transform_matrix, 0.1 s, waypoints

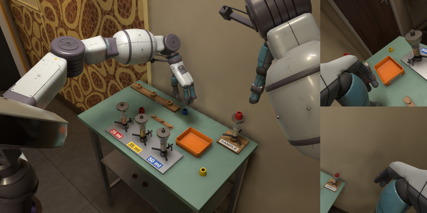R 678 -143 545, 0 0 -100, 100 0 0, 119, tips 21 -13 152, 30 130 154, 6 130 155. L 849 325 145, -1 0 -100, 1 100 0, 35, tips 22 -31 153, 34 -86 155, 9 -87 154. Base. Camera 120 -386 934, 50 59 -63, 75 -66 -2
right matrix: 0.001 1.000 -0.001 0.678 1.000 -0.001 0.000 -0.143 0.000 -0.001 -1.000 0.545; gripper: 0.119; thumb: 0.021 -0.013 0.152; index: 0.030 0.130 0.154; middle: 0.006 0.130 0.155
left matrix: -1.000 0.007 -0.015 0.849 0.007 1.000 -0.003 0.325 0.015 -0.004 -1.000 0.145; gripper: 0.035; thumb: 0.022 -0.031 0.153; index: 0.034 -0.086 0.155; middle: 0.009 -0.087 0.154
base: 0.000 0.000 0.000

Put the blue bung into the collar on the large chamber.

right matrix: 0.001 1.000 0.000 0.678 1.000 -0.001 0.000 -0.142 0.000 0.000 -1.000 0.545
left matrix: -0.936 -0.353 -0.004 0.897 -0.353 0.936 0.004 0.350 0.002 0.005 -1.000 0.107; gripper: 0.037; thumb: 0.021 -0.029 0.153; index: 0.034 -0.087 0.155; middle: 0.009 -0.088 0.155
base: 0.001 0.000 0.000
